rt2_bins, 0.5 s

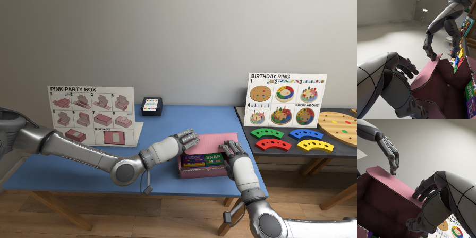R 467 -168 958, 84 14 -52, 52 9 85, 49, tips 13 19 134, 25 82 136, 6 85 135, -11 84 132. L 501 -28 978, 69 -50 -52, -1 72 -69, 79, tips 11 -3 134, 25 -99 135, 7 -98 135, -11 -97 132. Base. Head 0 41. Camera 137 0 1427, 75 0 -66, 0 -100 0

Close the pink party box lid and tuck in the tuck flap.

0 128 127 129 128 128 128 140 128 128 128 128 128 128 128 127 128 128 128 128 128 127 127 127 127 127 55 128 128 128 128 128 128 128 128 128 128 128 128 128 128 128 128 128
